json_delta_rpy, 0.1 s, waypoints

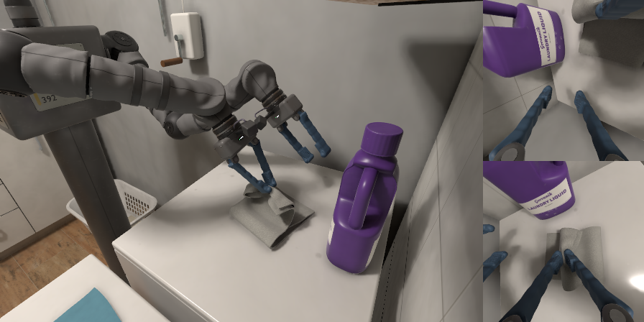R 721 125 944, 56 14 -82, -10 -97 -23, 4. L 788 264 989, 68 7 -73, -71 30 -64, 50. Camera 948 -305 1303, -50 70 -51, 83 56 -3

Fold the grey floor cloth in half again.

{"right": {"position": {"x": 13.5, "y": 33.5, "z": -39.7}, "rotation": {"roll": 0.1, "pitch": 0.0, "yaw": 0.1}, "grip": 0.00}, "left": {"position": {"x": -0.9, "y": -0.4, "z": -0.6}, "rotation": {"roll": -0.1, "pitch": 0.4, "yaw": 0.2}}}
